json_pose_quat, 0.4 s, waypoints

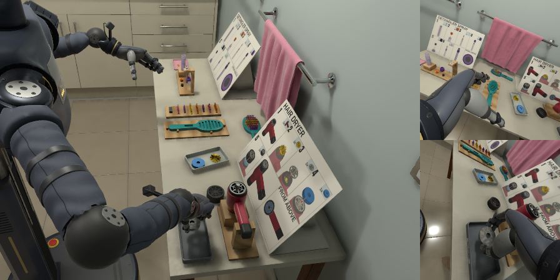R 424 -262 63, 0 0 -100, 69 73 0, 40, tips 16 18 124, 24 74 125, 7 71 124, -10 42 56, -22 42 51. L 399 302 252, 34 -74 -58, -91 -42 0, 96, tips 15 12 123, 21 -106 124, 4 -106 125, -13 -107 122, -28 -104 102. Base. Camera 229 -886 909, 27 73 -63, 95 -30 6
{"right": {"position": [0.424, -0.262, 0.063], "rotation": [0.001, -0.370, -0.929, 0.002], "gripper": 0.040, "thumb": [0.016, 0.018, 0.124], "index": [0.024, 0.074, 0.125], "middle": [0.007, 0.071, 0.124], "ring": [-0.010, 0.042, 0.056], "little": [-0.022, 0.042, 0.051]}, "left": {"position": [0.399, 0.302, 0.252], "rotation": [0.249, 0.748, -0.478, 0.387], "gripper": 0.096, "thumb": [0.015, 0.012, 0.123], "index": [0.021, -0.106, 0.124], "middle": [0.004, -0.106, 0.125], "ring": [-0.013, -0.107, 0.122], "little": [-0.028, -0.104, 0.102]}, "base": [0.000, 0.000, 0.000]}

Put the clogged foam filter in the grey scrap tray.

{"right": {"position": [0.423, -0.262, 0.050], "rotation": [0.000, -0.369, -0.929, 0.002], "gripper": 0.025, "thumb": [0.018, 0.033, 0.121], "index": [0.023, 0.063, 0.123], "middle": [0.006, 0.067, 0.123], "little": [-0.022, 0.041, 0.052]}}
